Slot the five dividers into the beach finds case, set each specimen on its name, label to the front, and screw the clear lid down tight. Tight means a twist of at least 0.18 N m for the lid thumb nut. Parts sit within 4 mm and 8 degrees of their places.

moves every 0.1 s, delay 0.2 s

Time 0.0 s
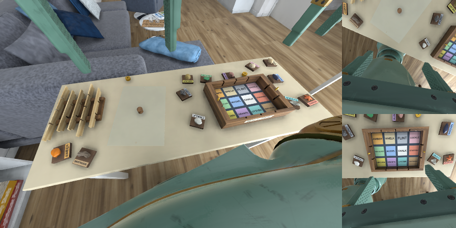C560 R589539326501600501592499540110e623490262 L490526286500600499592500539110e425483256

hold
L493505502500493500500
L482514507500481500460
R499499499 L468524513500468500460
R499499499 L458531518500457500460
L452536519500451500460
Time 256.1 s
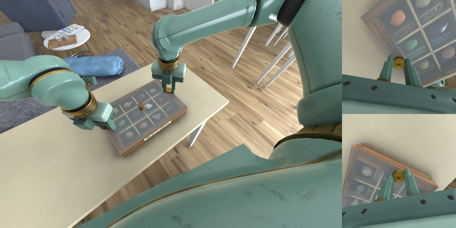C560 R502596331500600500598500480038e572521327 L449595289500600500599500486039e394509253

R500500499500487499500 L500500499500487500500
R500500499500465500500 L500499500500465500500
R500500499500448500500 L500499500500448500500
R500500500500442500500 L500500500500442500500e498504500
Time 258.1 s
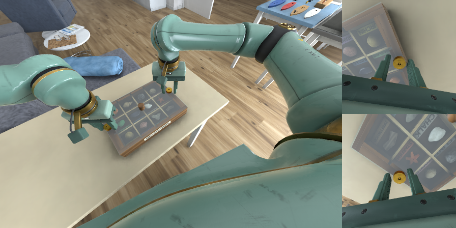C560 R502596331500600500402500480036e574547327 L449595289500600500404500473036e388525252

R499500500500442499500 L500499499500442500500
R499499500500442499500 L501500500500442500500e499510500
R500499499500455500464 L500500500500454500464
R501500499501477500500 L500500499500477500500
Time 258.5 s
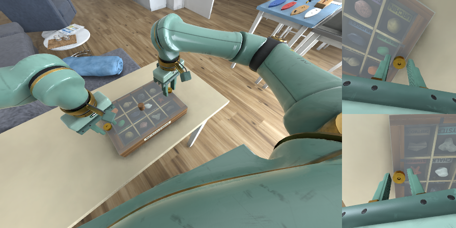C560 R502595331500600500451500413036e572554326 L449594289500600500457500410036e387530251

R500500499
R500500499500500500500
R500500499500513500500 L501500500500513500500
R500500499500535500500 L501500500500534500500
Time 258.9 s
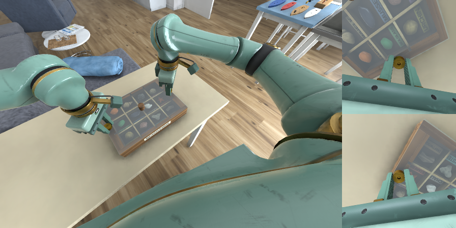C560 R502596331500600500481500402023e572556326 L449595289500600500487500401024e387531251

R500500499500551501500 L501500500500550500500
R500500499500556501500e503488503 L501500500500556500500
R501500498499556501500 L501500500500557500500
R501501498499556501500 L501500500500557500500
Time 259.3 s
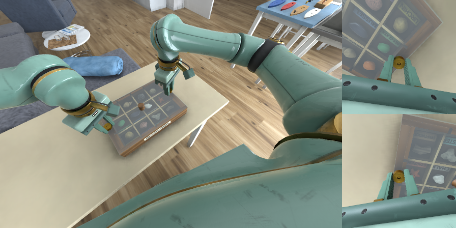C560 R502596331500600501434500425023e573551327 L449595289500600500439500420023e388528252

R501501498499557500500 L501500500500557500500
R501501498499557500500 L501500500500557500500
R501501498499557500500 L501500500500557500500e504486501
R501501498499556500500 L501500500500557500500
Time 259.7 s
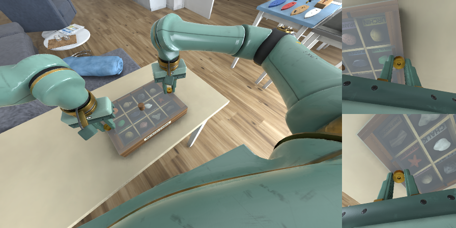C560 R502595331500600501400500498023e574544328 L449595289500600500400500491023e389523252

R501501498499556500500 L501500500500557500500
R501501498500557501500 L501500500500557500500
R501501498500557501500 L501500500500557500500
R501501498499557500500e500490500 L501500500500556501500
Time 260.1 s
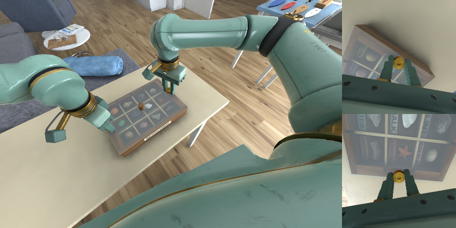C560 R502595331500600500430500571023e574537328 L449595289500600500426500567023e390518252

R501501498499557500500 L501500500500557501500
R502501498499556500500 L501500500500557500500
R502501498499557500500 L501500500500557500500
R502501498500557500500 L501500500500556500500
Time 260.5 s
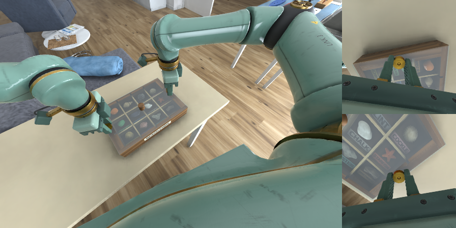C560 R502595331500600501505499600023e574533328 L449595289500600500499500600023e391515252

R502501498500544500500 L501500500500544500500
R502501498500522500500 L501500500500524500500
hold
R502501498499501500500
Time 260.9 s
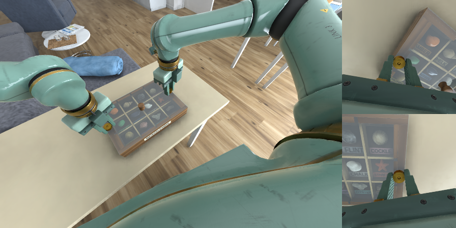C560 R502595331500600500568500574023e573528328 L450595289500600500562500578025e392513252

hold
hold
R502501498500519500500
R502502498500539500500
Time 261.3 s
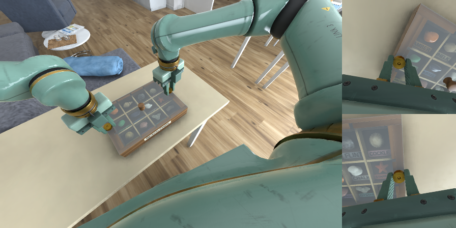C560 R502595331500600500569500572023e573528328 L450595289500600500564500577025e392512252

R502502498499547500500
R502502498499545500500
R502502498499529500500
R502502499500512499500
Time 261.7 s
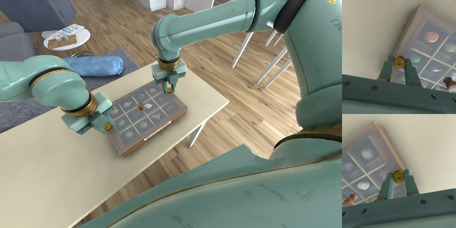C560 R502595331499600500598501521024e573524328 L449595289500600500564500576025e392512252

hold
hold
R502501500499519500500
R502502500500538500500
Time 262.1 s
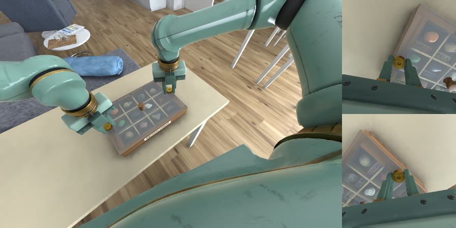C560 R502595331500600500599500512024e572523328 L450595289500600500564500576025e392512252

R502502500500546499500
R503502500500543499500
R503502501500528500500
hold
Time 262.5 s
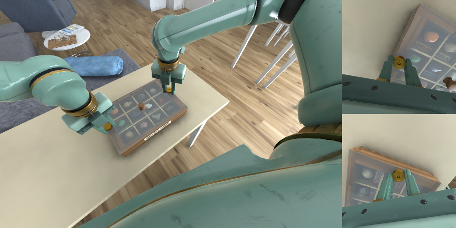C560 R502595331499600500590501456024e571518327 L450595289500600500564500576025e393513252

hold
hold
R504502500500501499500 L500499501500520500500
L500499501500537500500
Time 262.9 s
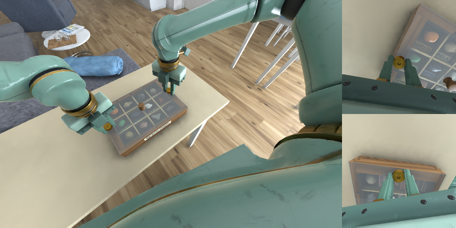C560 R502595331499600500586501448023e571518327 L450595289500600500564500576025e392512252

L501500500500529500500
hold
L501500500500502501500
hold
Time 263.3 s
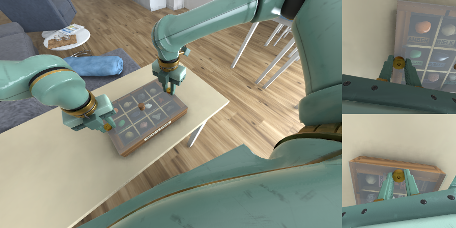C560 R502595331499600500586501448023e571518327 L449595289500600500587500549024e393511252

L501500500500500500500
L501499500500501500500
L501499500500510500500
L501499500500518500500
L501499500500515500500
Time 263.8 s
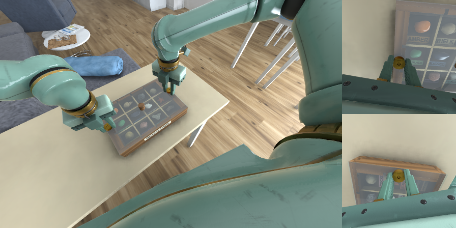C560 R502595331499600500586501448023e571518327 L449595289500600500589500546024e393511252

hold
hold
hold
hold
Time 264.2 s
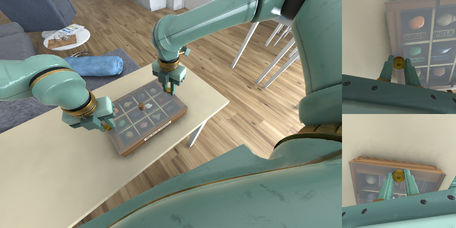C560 R502595331499600500586501448023e571518327 L449595289500600500595500532024e394511252

hold
L502499499
hold
hold
R504502500500501499517 L502499499500501500517
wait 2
R499499500500500500493 L500500500500500500500
hold
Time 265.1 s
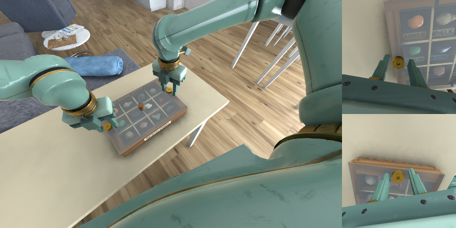C560 R502595331499600500585500448041e571517327 L450595289500600500595500531041e393511252

hold
hold
hold
R500495499 L500495499
R500490499 L500490499
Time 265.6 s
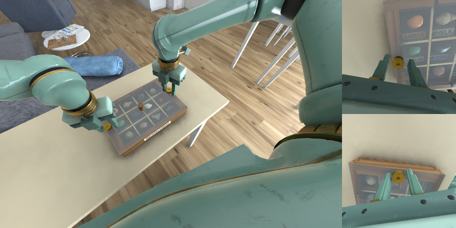C560 R502595331500600500585500448033e571517327 L450595289500600500595500531041e393511252

R500484499 L500484499
R502479500 L500480499
R509473500 L495475494
R517470499 L489470487
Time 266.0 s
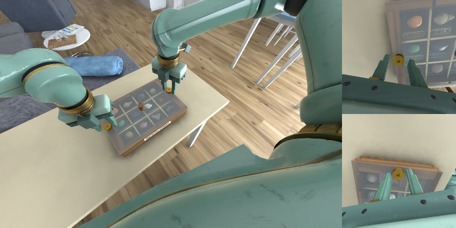C560 R502590331499600500585500448033e572514326 L449590289500600500595500531041e393507250

R530465498 L480465477
R540462498 L474462470
R540465499 L474465469
R535472499 L477471473
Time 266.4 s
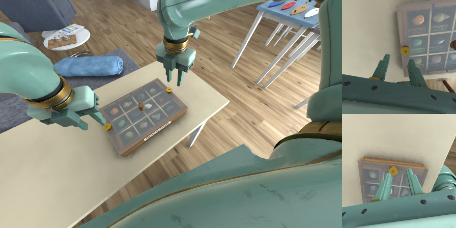C560 R511577331499600500585501448033e585507320 L443577282500600500595500531041e387501235

R527479500 L482479480
R520484500 L487485485
R511491500 L493492491
R504497499 L497497497
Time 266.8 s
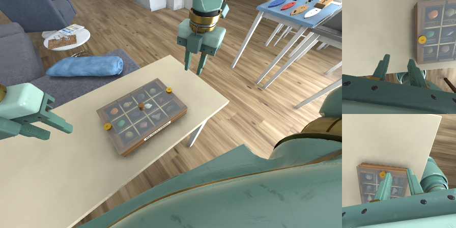C560 R524566331499600500585501448033e596505314 L434566272500600501595499531041e382500221

hold
hold
hold
hold
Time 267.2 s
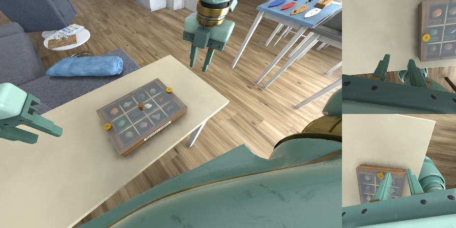C560 R526564330499600500585500448033e597505313 L433564271500600500595500531041e382500220

hold
L499500499
hold
hold
hold
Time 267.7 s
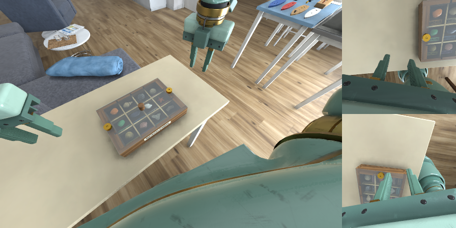C560 R526564330499600500585500448033e597505313 L432564271500600500595500531041e381500219

hold
hold
hold
hold
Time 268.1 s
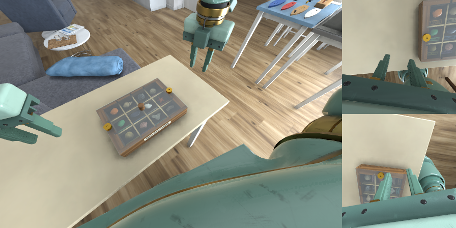C560 R526564330499600500585500448033e597505313 L432564271500600500595500531041e381500219

hold
hold
hold
hold
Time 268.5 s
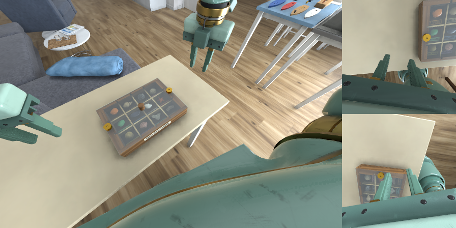C560 R526564330499600500585500448033e597505313 L432564271500600500595500531041e381500219

done
